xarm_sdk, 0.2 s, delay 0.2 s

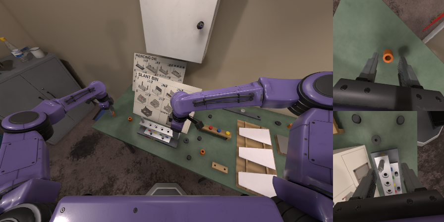R 400 -57 160, 0 0 -100, -92 38 0, 56. L 614 392 46, 0 0 -100, 99 13 0, 44. Base. Head 0 52. Camera 125 0 672, 62 0 -79, 0 -100 0
right.set_servo_cartesian([400.4, -57.1, 159.6, -179.9, -0.3, -112.4])
right.set_gripper_position(506)
left.set_servo_cartesian([614.4, 392.4, 46.1, 180.0, 0.0, 97.6])
left.set_gripper_position(400)
base.move(0.0, 0.0, 0.0)
head.move(0.1, 51.9)

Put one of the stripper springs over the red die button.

right.set_servo_cartesian([400.6, -57.0, 159.7, -179.9, -0.3, -112.5])
left.set_servo_cartesian([613.3, 391.7, 24.1, 179.9, -0.1, 97.6])
base.move(0.0, 0.1, 0.0)
